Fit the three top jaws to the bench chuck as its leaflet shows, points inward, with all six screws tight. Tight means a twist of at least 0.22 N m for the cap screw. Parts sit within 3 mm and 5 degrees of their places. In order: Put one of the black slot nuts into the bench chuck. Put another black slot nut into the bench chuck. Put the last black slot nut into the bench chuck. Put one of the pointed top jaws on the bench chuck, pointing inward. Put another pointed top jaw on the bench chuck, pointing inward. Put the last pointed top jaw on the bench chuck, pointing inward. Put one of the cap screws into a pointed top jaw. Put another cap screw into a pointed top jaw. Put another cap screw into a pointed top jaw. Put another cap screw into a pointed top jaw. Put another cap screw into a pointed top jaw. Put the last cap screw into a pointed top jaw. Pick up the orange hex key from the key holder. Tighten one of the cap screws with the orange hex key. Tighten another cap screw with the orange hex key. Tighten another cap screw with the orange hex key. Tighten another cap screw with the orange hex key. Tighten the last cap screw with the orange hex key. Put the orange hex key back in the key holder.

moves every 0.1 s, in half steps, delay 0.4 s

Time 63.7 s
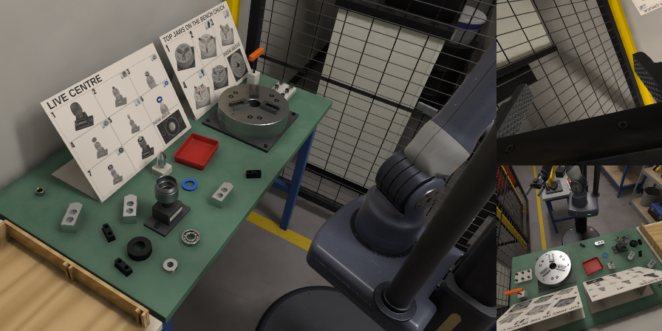C542 R647645492462523590408487464110e632558422

hold
B505499500
B518498500
R497500503 B533496500
B542494500
B541494500
B531496500
B515498500
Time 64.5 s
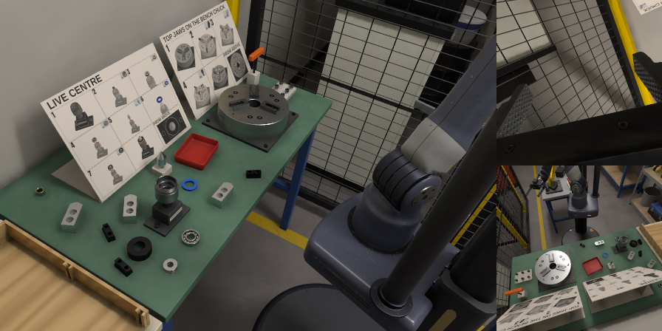C542 R645645495462522590408487464110e630558425

hold
hold
hold
hold
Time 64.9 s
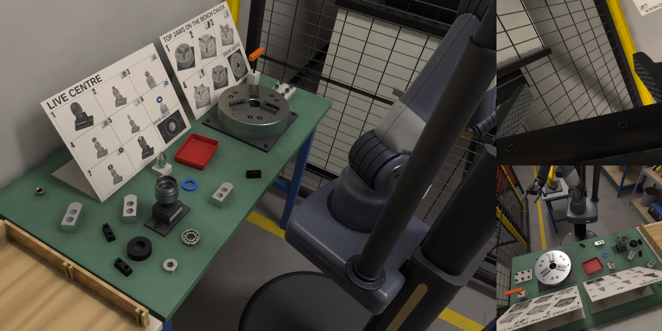C542 R634645509462523589408487464110e620558438

hold
hold
R470502514499490497500
R440506529497480495500
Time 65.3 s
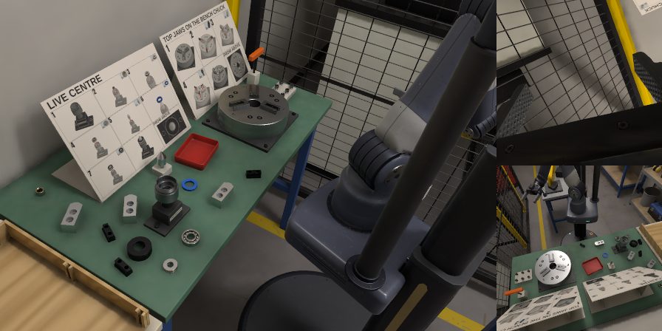C542 R635645508462523590408487464110e620558439

R419510537496472494500
R404510536496466492497
R390510534499460491500
R376512531499456489500
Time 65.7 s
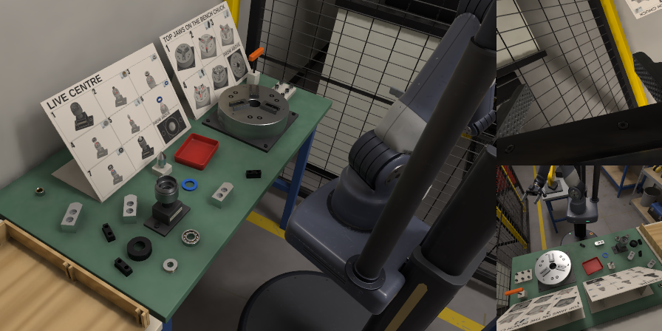C542 R630645511457524587410488459110e619558440

R366512524501454485500
R363512514503452484497
R367512501504452487500
R366514492507450485500
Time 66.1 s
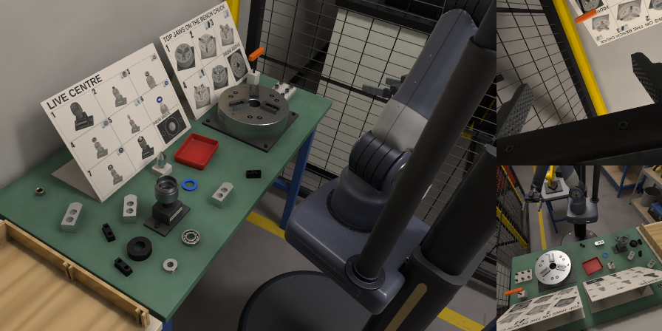C542 R608648518437529572423492436107e615558446

R368512485509450484500
R371512475511448485496
R373512465515448486500
R374512459517446487500
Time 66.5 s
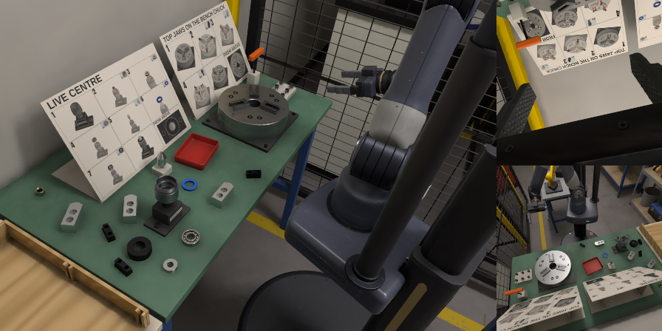C542 R578651521419536546451501413104e607558454

R378512450519444487500
R382512443523444488497
R388510436525444489500
R392510431528442490500
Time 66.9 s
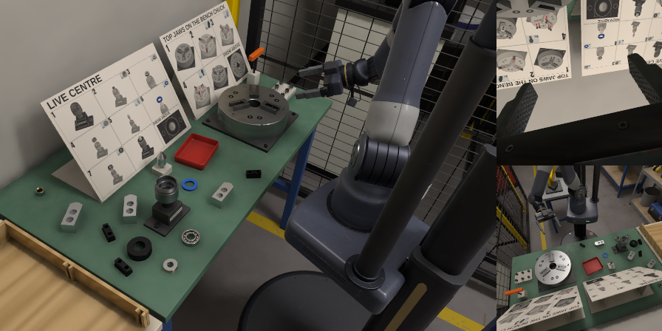C542 R550654515411543517488514402100e597559458

R395512422530440493500
R402512420531440495495
R408510415532438500500
R410512410535436503500
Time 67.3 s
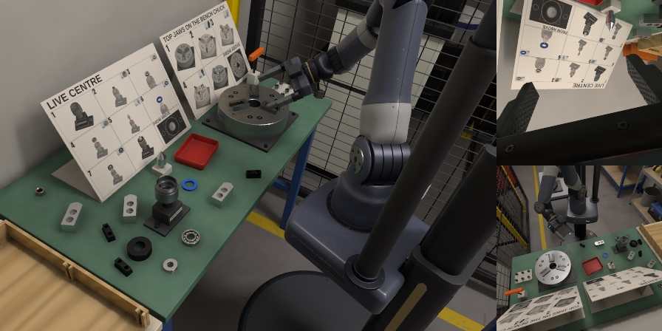C542 R524656502415551487532530410097e586559460

R415512407537434504500
R422510405538434506495
R427512403537432510500
R428512399537430514500
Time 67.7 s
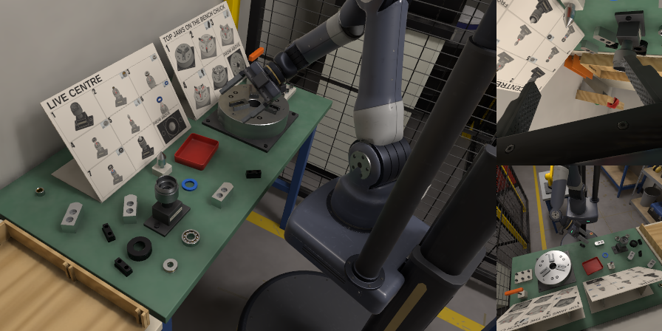C542 R503659484428560464568547443092e574560458

R431512396539428517500
R435514395539426521495
R438514394541424524500
R440514392540424526496
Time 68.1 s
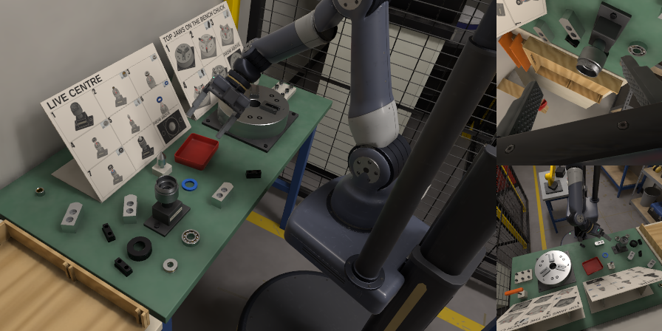C542 R485662463448569450580559498087e562562453

R442516388539420529500
R447520392536422531496
R447524390538418533500
R449530393537420535495
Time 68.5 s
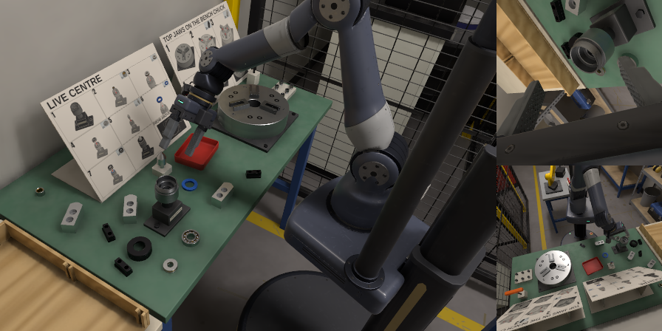C542 R470665439465578449554562558079e551564445

R451540392534418536500
R454552395534420538495
R462572410531426535500
R471588427528438530495
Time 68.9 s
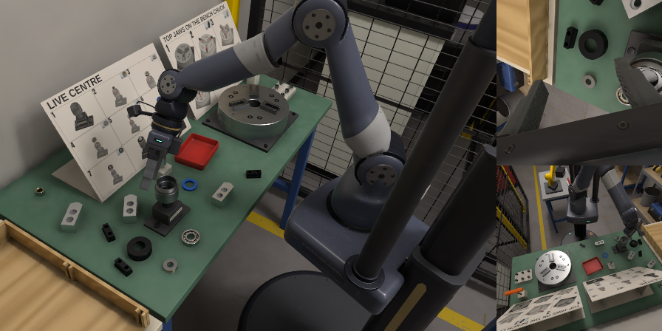C542 R458671415476586455494545589070e540569434

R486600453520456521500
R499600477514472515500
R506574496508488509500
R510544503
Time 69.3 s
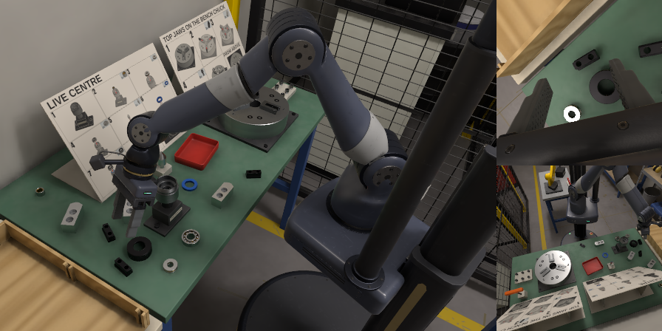C542 R448684393477590464435514575060e528577421

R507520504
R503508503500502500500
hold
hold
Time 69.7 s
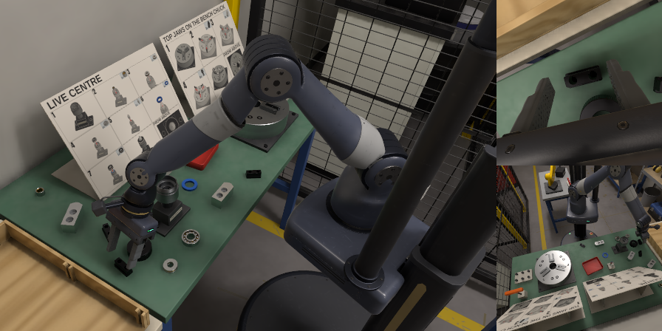C542 R447703388474591468422500562059e520588415

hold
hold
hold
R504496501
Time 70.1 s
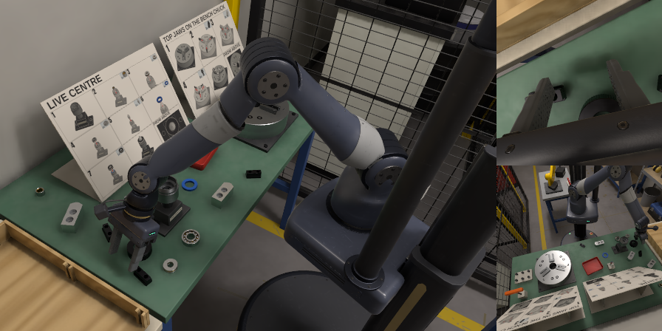C542 R448705388474591468422500563059e519589415

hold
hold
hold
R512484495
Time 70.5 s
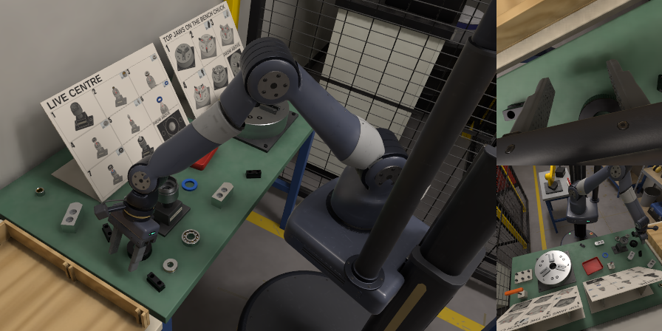C542 R448705388474591468422500563059e519589415

R526472490
R555472478500502500500
R578484468500504500500
R579500469
R567516474501502498500
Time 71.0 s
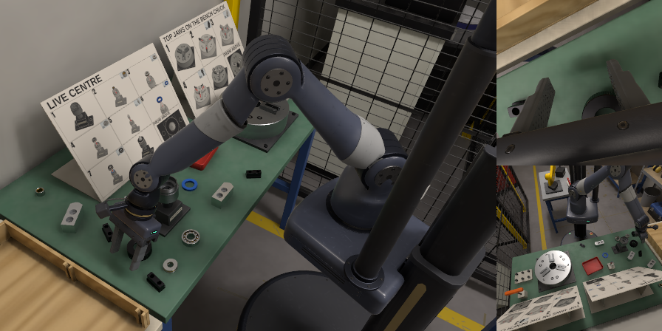C542 R449703388474591468422500563059e520588415

R543520485501502498500
R520516492
R507510498
R504506501
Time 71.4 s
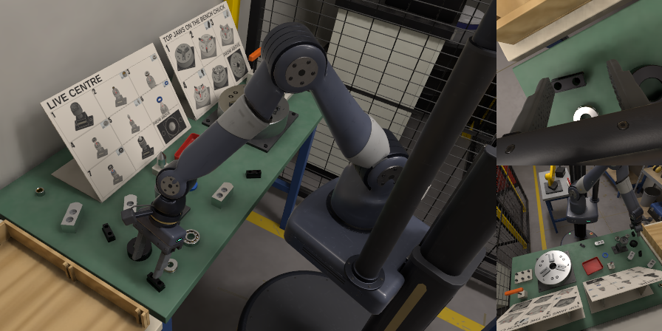C542 R465701382474591469424500564059e527580412

hold
hold
hold
R495506496
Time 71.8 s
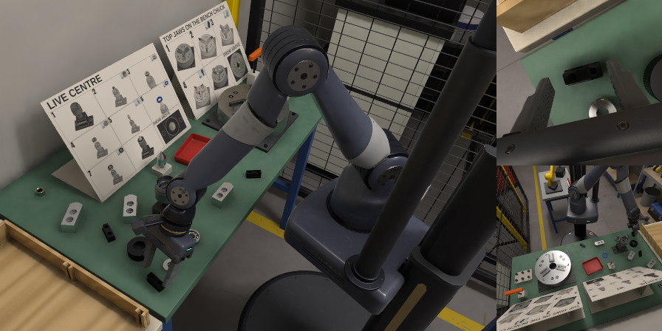C542 R468704380474591469424500565059e528580409

R490514492501500503500
R492516493
R497512497500500500500
R500506500
R502502501
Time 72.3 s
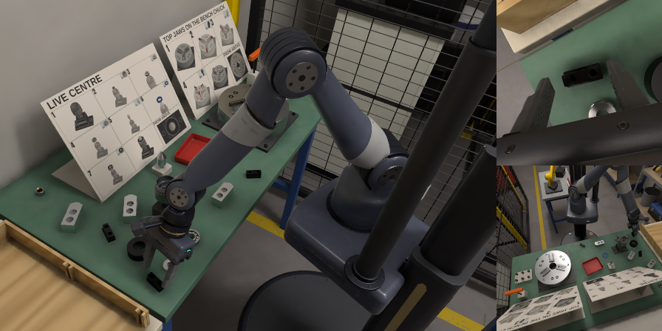C542 R468706379474591469424500565059e527581409

hold
R502500501500500500481
hold
hold
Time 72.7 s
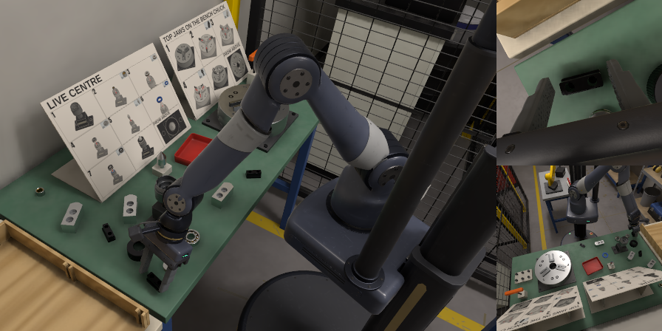C542 R467708378473591470424500565059e525583408

hold
hold
hold
R506478506
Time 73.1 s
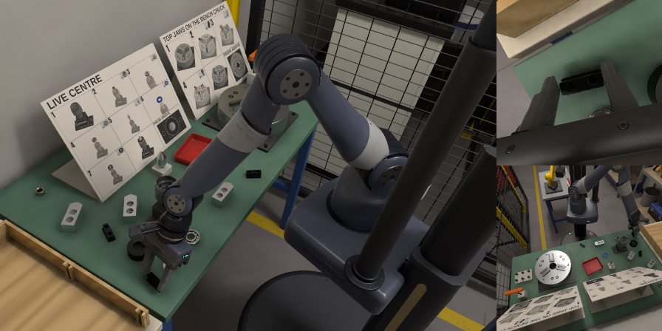C542 R467708378474592470424500565046e525583408

R513452517500502500500
R521426538501506498500
R530412558501512496500
R535410579502520494500
R539414595502526492500
R537426607503532490500
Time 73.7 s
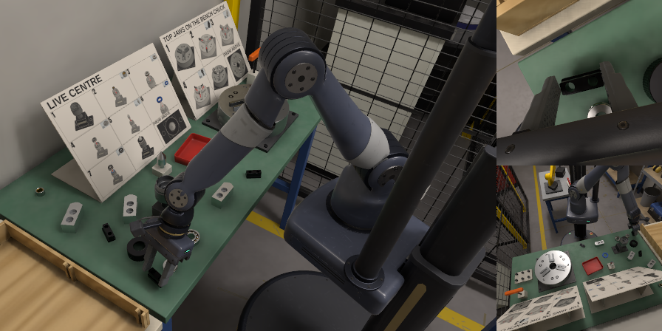C542 R468703380473591470424499566046e528579409

R536436615504538489500
R534446621504542489500
R533452626505544491500
R532462628505546491500
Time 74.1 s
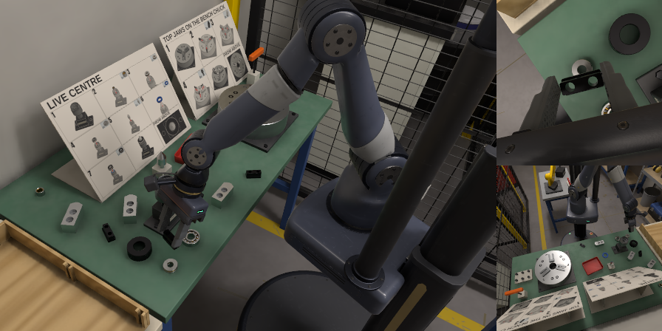C542 R475685396473593474434501575046e544566419

R531468630505548491500
R529474631506550494500
R528478635508552496500
R528484635507552498500
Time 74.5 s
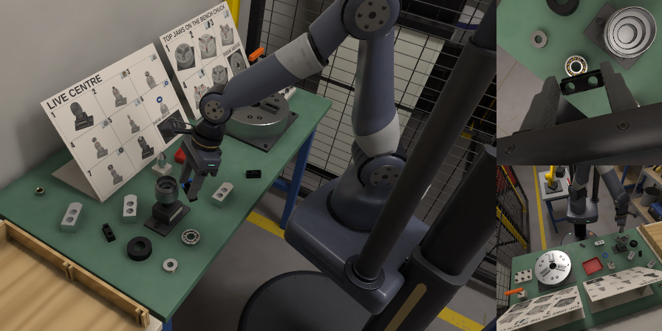C542 R482672422474595485460504592046e558559428

R527488637507554498500
R526494639508554501500
R524500638508552502500
R523506638507552504500
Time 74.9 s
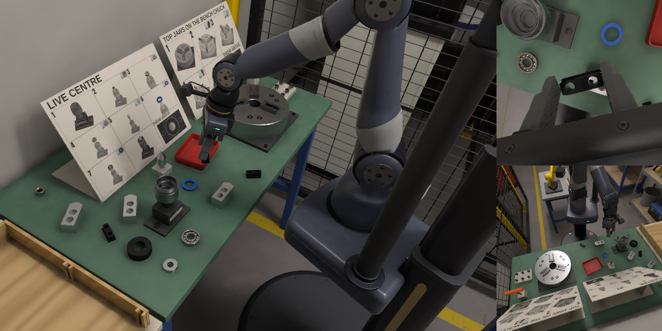C542 R489667451475597498497501600046e565557433

R519510636508552507500
R519516636510552509500
R517524634509550511500
R514536631507548511500
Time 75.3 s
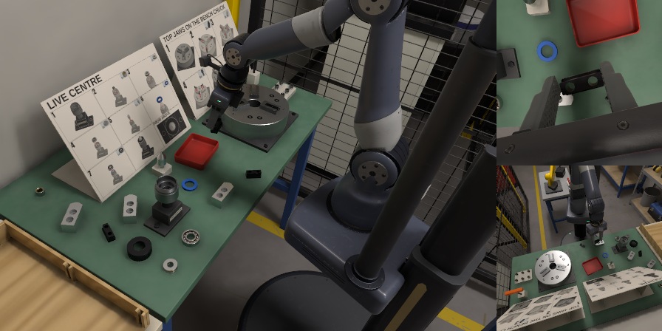C542 R494665481477597512536497593046e565558440

R508548623507542511500
R501560606505532510500
R497566581506524508500
R496554545
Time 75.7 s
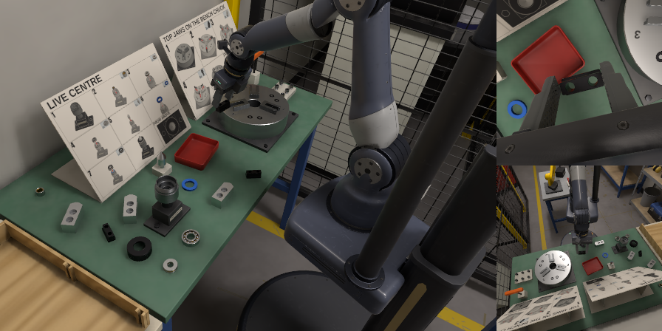C542 R498669510478594526569497572046e561562452

R499536516
R501520503
R500508500
R501502498
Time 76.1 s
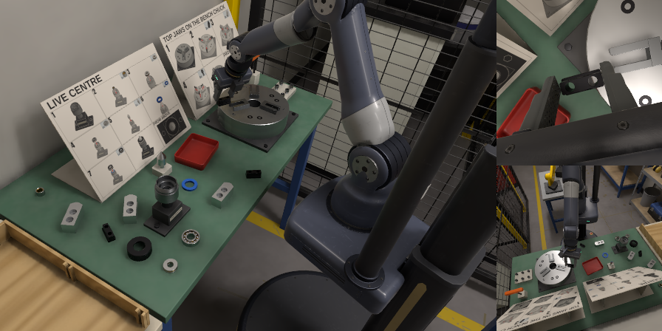C542 R499681533479592534585500553046e553572467

hold
hold
hold
hold
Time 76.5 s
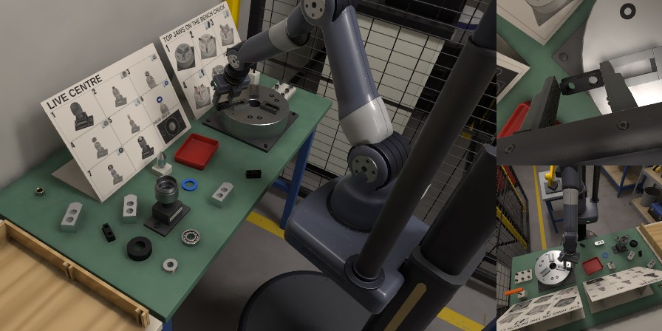C542 R498687535479591536586500552046e551575470

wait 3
R506504500500502500500
R510510503
R511510504
R513508504
R515504507
R516500509
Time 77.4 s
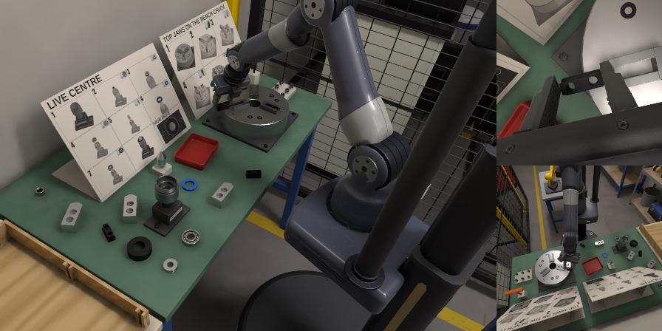C542 R498688535479591536586500551046e551575470

R523500512
R529498514
R532498517
R534500517
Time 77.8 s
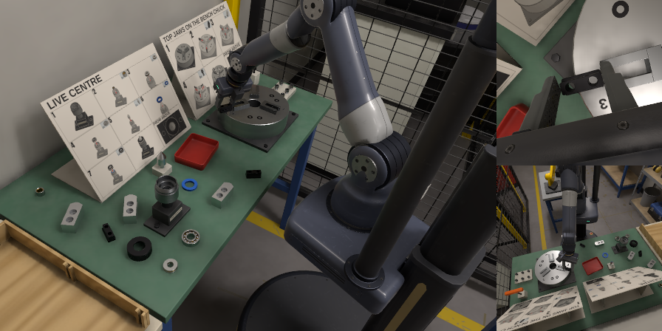C542 R501690537479591536586500551046e551576472

R529500516
R522498511
R513498504
R508500502
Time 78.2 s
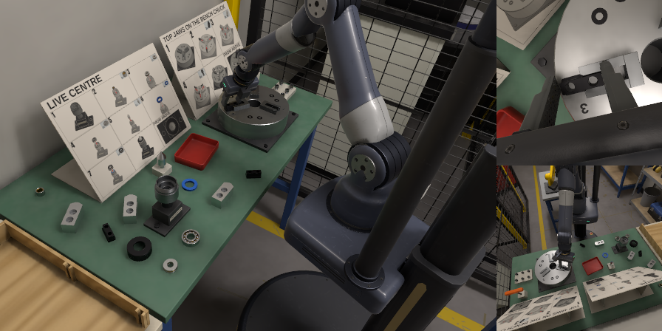C542 R506690540479591536586500551046e554575473

hold
hold
R503500499500500500510
hold
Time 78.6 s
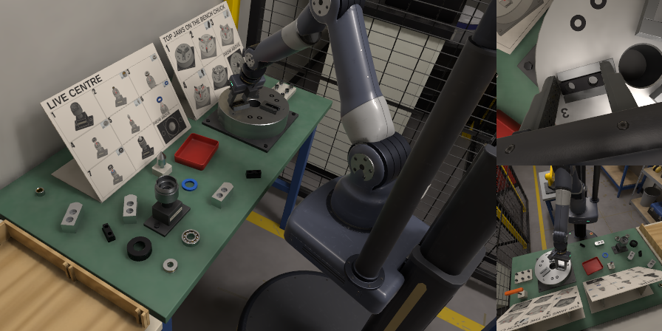C542 R511690543479591536586500551046e556575475

hold
hold
hold
hold
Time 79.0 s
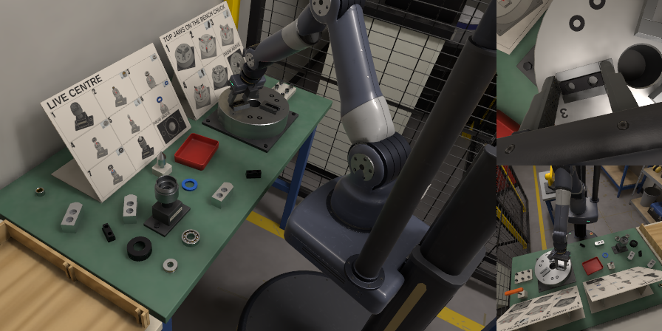C542 R511690543479591536586500551051e556575475

R499476497
R497454491
R481438467
R465436438499500502496
R449446416
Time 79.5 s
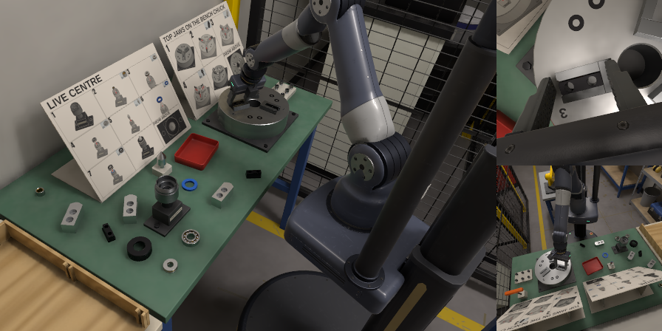C542 R511690542479591535586500551056e556575475

R441462403502498501494
R439476396
R440484394500498500497
R438490394
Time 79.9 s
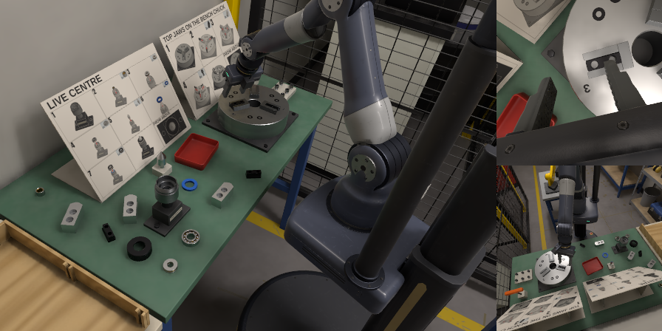C542 R505676533478591536586500551052e558569466

R437496395501500503497
R438502394501498503500
R437504391499498502497
R437508395
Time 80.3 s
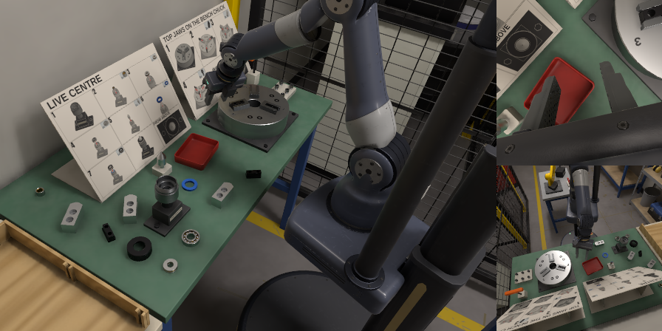C542 R491672510478590537585500552046e556564452

R435510395499498502497
R438514394501498503500
R438516394502498501497
R438520394
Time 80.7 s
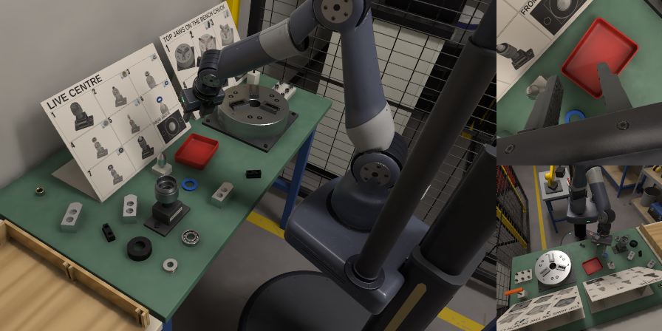C542 R477672486477590537585500552040e551564443

R439522396499498502500
R440526399
R441530397501498503495
R442534399
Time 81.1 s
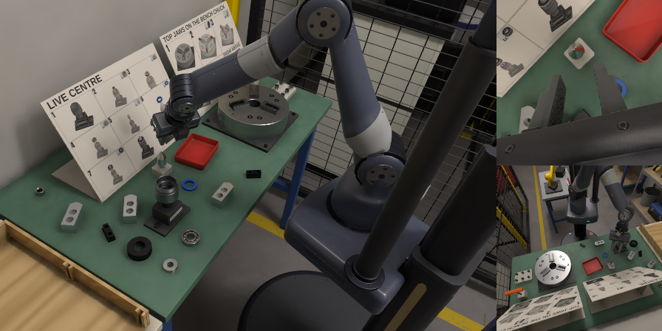C542 R463675463476589538585500553034e541568433

R442540399501498503497
R443548404
R447556411
R456562427
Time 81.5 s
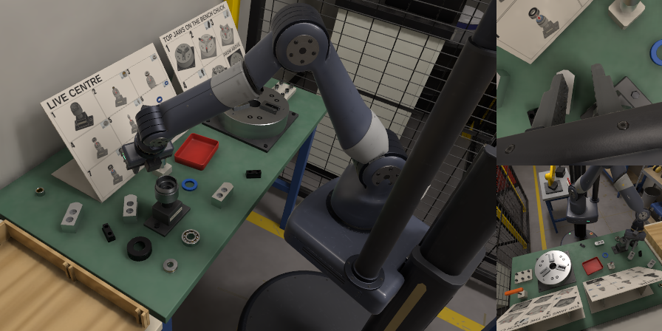C542 R449682439475589539584500554029e530576423

R467564445
R484548472
R495530488
R499514497499498502500
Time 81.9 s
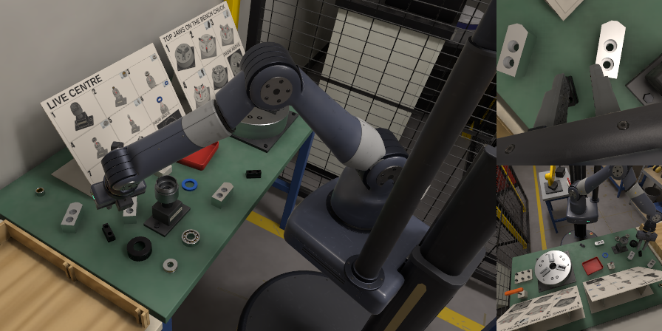C542 R436693419474588539584500554026e519589411

R502506501
hold
R502498501
hold
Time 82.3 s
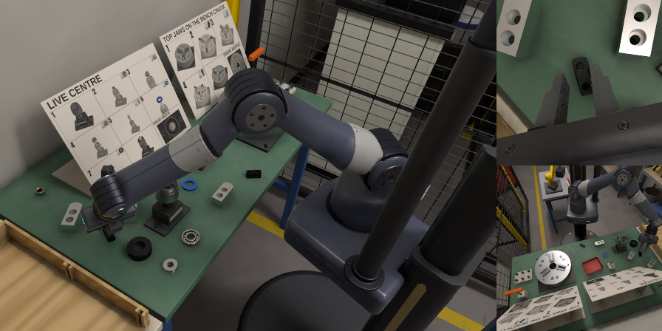C542 R433703413474588539584501555026e513600406

hold
R501508504
R498518508502500501500
R498518508
R501512504
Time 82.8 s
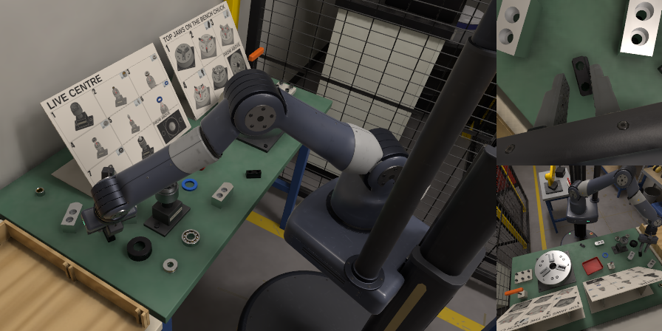C542 R433704413474588539584501555026e513601406

R501506504
R501502503
R502500501
R502500501500500500484
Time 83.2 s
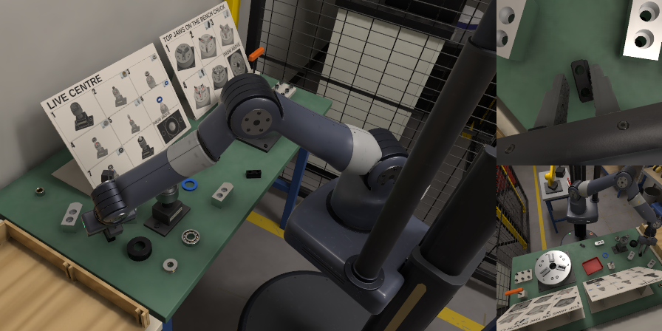C542 R432707414474588539584500555026e512603406

hold
hold
hold
hold
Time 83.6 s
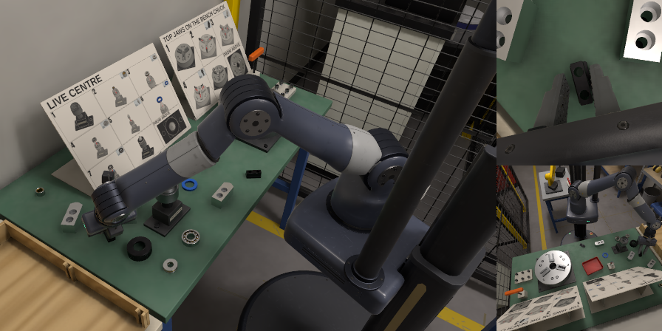C542 R432708414473588539584501555026e511604406

hold
R504474501
R506450508500502500500
R518426529500504500500
R531412552500506500500
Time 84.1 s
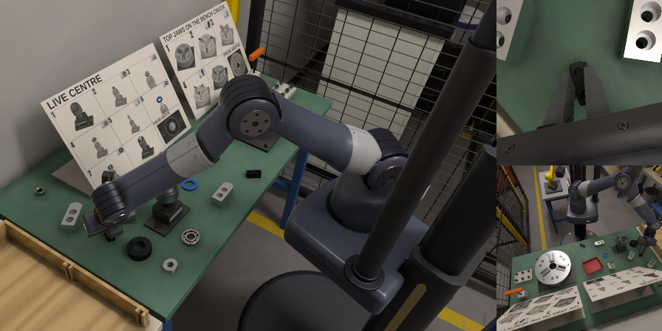C542 R432708414474588540584500555014e511604406

R544414573498508499500
R551424588498508499500
R556434598501510498500
R559442603501510498500
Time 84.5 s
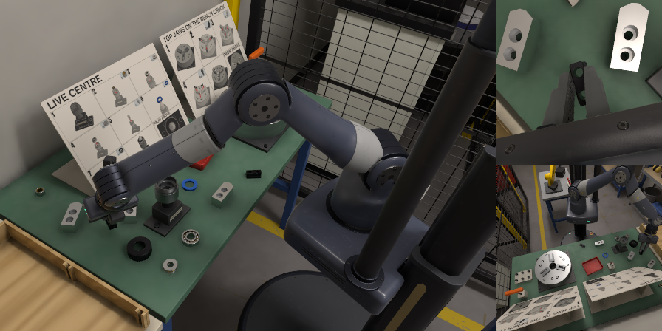C542 R434696419474588540584501554014e515597408

R558452605500510500500
R560456606500512500500
R562460606501512498500
R563464609499510497500
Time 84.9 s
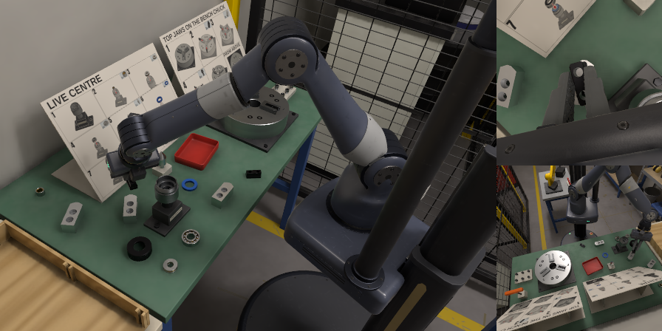C542 R446680439477588541588501548014e525580419

R563470609500510500500
R565472611500512500500
R565474611500512500500
R563478611501512498500
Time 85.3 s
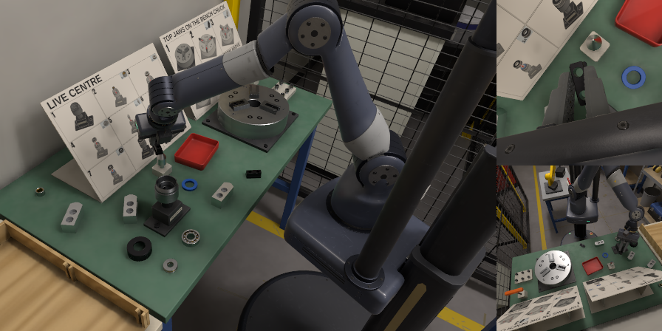C542 R459671462481589542591501540014e537571430

R564480613503512499500
R565482611502512501500
R567484612500510500500
R566488614500510500500
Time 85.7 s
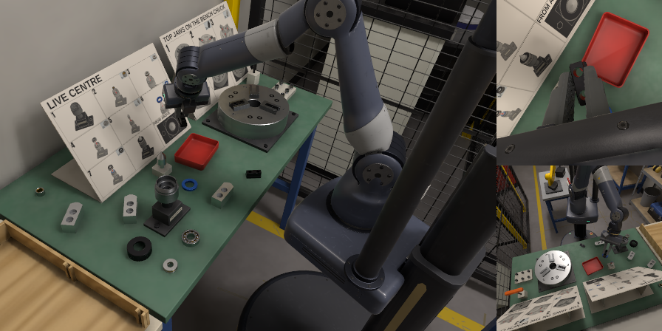C542 R473666487485589543595501533014e546566439

R565494611502512501500
R566496614503512499500
R564498613503512499500
R566502614502512501500
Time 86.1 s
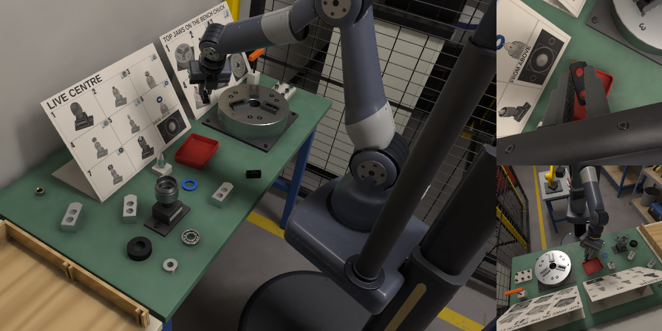C542 R487662512488589544597500525014e553564448

R563508611502510501500
R566514614502510501500
R565520610502512501500
R562528606503512499500
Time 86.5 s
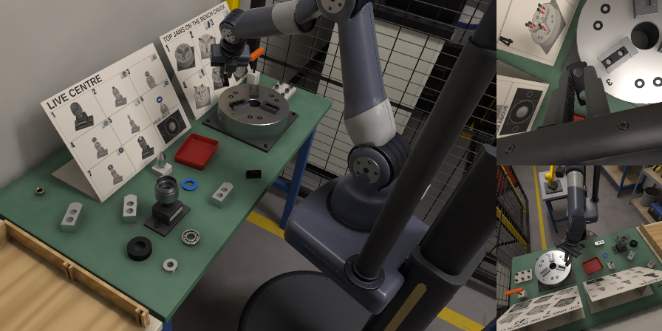C542 R501662537493589545599500516014e556566459

R559544603503510499500
R555558596502508501500
R539570567502506501500
R524578542502506501500
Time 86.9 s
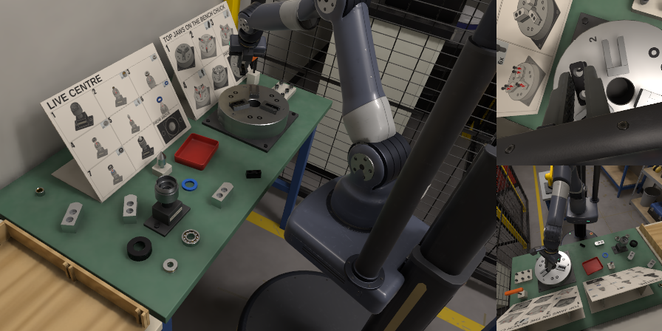C542 R515666562496589546600500508014e558572472

R509560518
R503538503502500501500
R501518496
R501508496
